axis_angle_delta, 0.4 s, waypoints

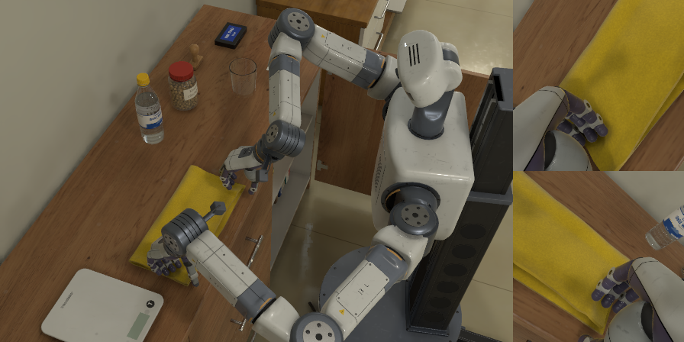R 464 64 839, 1 0 -100, 98 -20 1, 41, tips 15 19 124, 21 75 125, 4 74 125, -13 75 122, -28 77 109. L 560 308 821, -18 13 -97, -80 55 23, 58, tips 10 7 124, 21 -65 125, 4 -67 124, -13 -69 122, -28 -71 109. Base. Camera 279 1005 1987, 10 -65 -75, -99 -15 0

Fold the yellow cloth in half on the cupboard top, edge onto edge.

right position: -1.5 0.5 2.1; rotation: -0.50 0.87 -0.03 0.3; gripper: 4.1; thumb: 0.0 0.0 0.0; index: -0.1 0.0 0.0; middle: 0.0 0.0 0.0; ring: 0.0 0.0 0.0; little: 0.0 0.0 0.0
left position: -0.1 0.2 -0.8; rotation: 0.38 0.92 -0.03 1.0; gripper: 6.1; thumb: 0.0 0.0 0.0; index: 0.0 -0.3 0.1; middle: 0.0 -0.4 0.1; ring: 0.0 -0.1 0.0; little: 0.0 0.0 0.0
base: 0.0 0.0 0.0
